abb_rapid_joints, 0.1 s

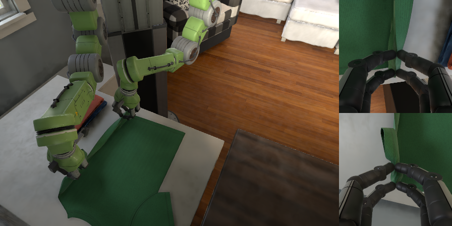R joints 13 -18 84 44 97 157 46, 442 -341 861, -17 -19 -97, 65 71 -26, 0, tips 18 -9 144, 18 6 143, -18 8 143, -18 -7 144. L joints -58 -29 63 78 143 137 -122, 218 -136 803, -17 -18 -97, -66 -71 25, 0, tips 18 9 144, 18 -7 143, -18 -7 143, -18 8 144. Torso joints 647. Base. Camera 828 -142 1490, -61 20 -76, 31 95 0
T_ROB_R: MoveAbsJ [13.1,-18.2,83.5,44.3,97.3,157.1,45.7], vmax, fine, tool0;
T_ROB_R: g_MoveTo 0.0;
T_ROB_R: Set_thumb [18.4,-8.7,144.4];
T_ROB_R: Set_index [18.4,6.4,143.3];
T_ROB_R: Set_middle [-18.4,7.6,143.5];
T_ROB_R: Set_ring [-18.4,-7.0,143.6];
T_ROB_L: MoveAbsJ [-57.8,-29.3,63.3,77.6,143.0,136.9,-121.9], vmax, fine, tool0;
T_ROB_L: g_MoveTo 0.0;
T_ROB_L: Set_thumb [18.4,9.2,144.1];
T_ROB_L: Set_index [18.4,-6.6,142.9];
T_ROB_L: Set_middle [-18.4,-7.4,143.2];
T_ROB_L: Set_ring [-18.4,8.4,143.6];
Set_torso [647.4];
Set_base [0.0,0.0,0.0];

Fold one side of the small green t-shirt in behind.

T_ROB_R: MoveAbsJ [8.8,-12.7,81.0,38.2,98.3,154.7,52.3], vmax, fine, tool0;
T_ROB_R: Set_thumb [18.4,10.8,133.6];
T_ROB_R: Set_index [18.4,-19.4,128.1];
T_ROB_R: Set_middle [-18.4,-19.2,127.5];
T_ROB_R: Set_ring [-18.4,19.2,127.5];
T_ROB_L: MoveAbsJ [-54.6,-29.8,61.2,79.2,147.3,134.8,-122.9], vmax, fine, tool0;
T_ROB_L: Set_thumb [18.4,-9.8,133.8];
T_ROB_L: Set_index [18.4,18.2,128.6];
T_ROB_L: Set_middle [-18.4,18.4,128.4];
T_ROB_L: Set_ring [-18.4,-18.7,127.5];
Set_torso [654.6];
